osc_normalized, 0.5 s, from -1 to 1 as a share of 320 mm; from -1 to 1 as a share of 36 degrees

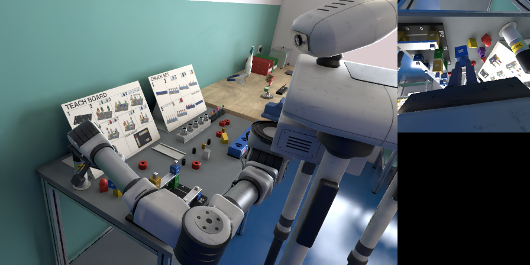R 664 130 1042, 5 -53 -85, 100 9 0, 11. Base. Camera 236 703 1579, 26 -85 -47, -93 -36 12

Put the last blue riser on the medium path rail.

[-0.222, -0.031, -0.059, -0.003, -0.002, -0.321, 1.00, 0.000, 0.000, 0.000]
